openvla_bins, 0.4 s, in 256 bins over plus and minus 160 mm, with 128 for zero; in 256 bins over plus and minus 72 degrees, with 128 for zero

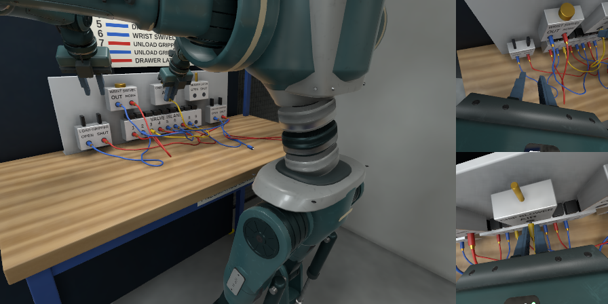R -222 -207 969, -40 60 69, 73 -24 64, 11. L -366 -171 705, -18 57 80, 96 -9 28, 26. Base. Camera 345, 3 -93 -38

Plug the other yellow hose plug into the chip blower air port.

122 124 137 129 127 129 0 128 128 128 128 128 128 60 128 128 128
